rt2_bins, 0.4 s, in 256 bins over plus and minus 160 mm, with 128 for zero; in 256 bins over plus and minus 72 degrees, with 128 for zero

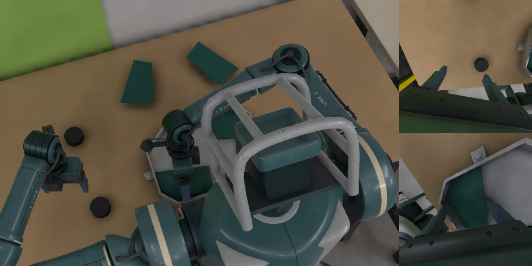R 279 105 36, -21 4 -98, 96 -20 -22, 93. L 313 389 131, 0 0 -100, -32 -95 0, 83. Base. Camera -300 235 1329, 47 -14 -87, -32 -95 -2

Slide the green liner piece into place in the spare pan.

0 118 130 128 128 128 128 40 128 128 128 128 128 128 63 128 128 128
